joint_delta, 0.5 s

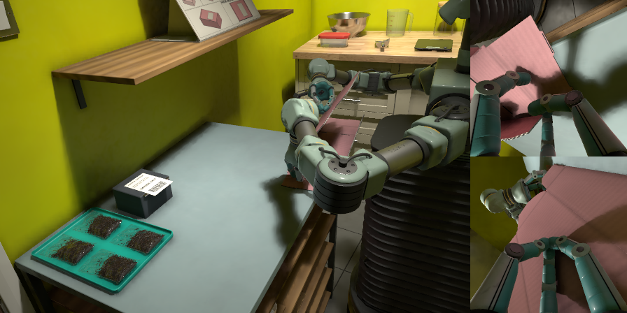R joints 64 38 -52 100 -70 85 -34, 423 -31 928, -36 89 -29, -62 -46 -64, 0, tips 0 -5 146, 6 2 146, -4 3 147. L joints 87 65 -80 125 -114 103 123, 392 258 813, 3 -21 -98, -7 97 -21, 49, tips 0 -21 117, 31 -20 145, -32 -21 147. Torso joints 186. Base. Camera 87 1147 1413, 45 -75 -48, -88 -47 -8

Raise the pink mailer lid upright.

R494504490509506513512549t500530477i464480463m536478460 L495495492499491501503499t500500500i499501501m498502501 B500500500
